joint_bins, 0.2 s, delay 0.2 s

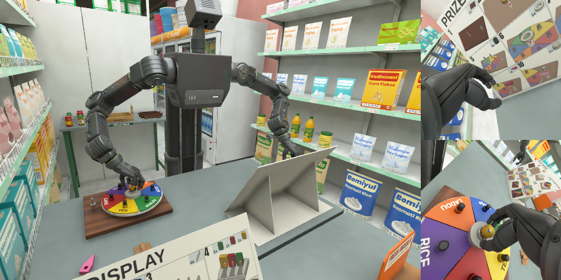R joints -56 37 28 117 85 -66 -88, 182 -351 82, 1 -1 -100, 34 94 -1, 37, tips 12 14 104, 20 64 105, 5 65 105, -8 35 53, -18 33 47. L joints 1 74 -43 127 10 -59 83, 378 320 122, 0 0 -100, -97 -26 0, 31, tips 13 -17 105, 20 -61 106, 6 -61 106, -9 -34 56, -18 -33 50. Torso joints 880. Base. Camera 970 -470 540, -81 49 -32, 50 86 3

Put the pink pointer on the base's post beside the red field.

128 156 110 129 136 138 110 118 128 128 128 128 128 128 128 128 128 128 127 128 128 128 129 127 129 128 129 127 128 129 98 128 128 128 128 128 128 128 128 128 128 128 128 128 128 128 128 128 128 128
